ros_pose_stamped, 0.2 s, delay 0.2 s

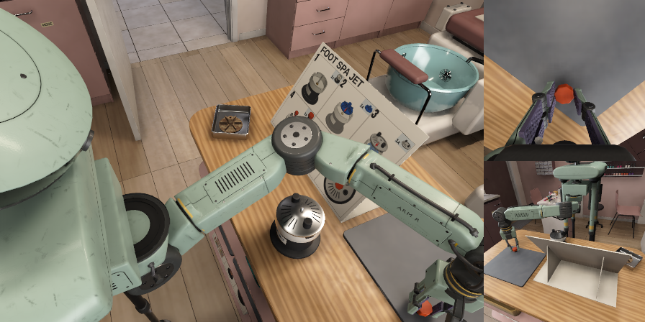R 731 -272 42, 0 0 -100, 67 -74 0, 32. Base. Camera 294 -310 752, 25 60 -76, 92 -39 0
pose: {position: {x: 0.7308, y: -0.2717, z: 0.0423}, orientation: {x: -0.933, y: -0.361, z: 0.002, w: 0.001}}
gripper: {position: 0.0316}
base: {forward: 0.0000, left: 0.0000, turn_left: 0.000}

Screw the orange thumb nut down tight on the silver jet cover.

pose: {position: {x: 0.7267, y: -0.2654, z: 0.0684}, orientation: {x: -0.927, y: -0.374, z: 0.000, w: 0.000}}
gripper: {position: 0.0228}
base: {forward: -0.0001, left: 0.0000, turn_left: 0.000}
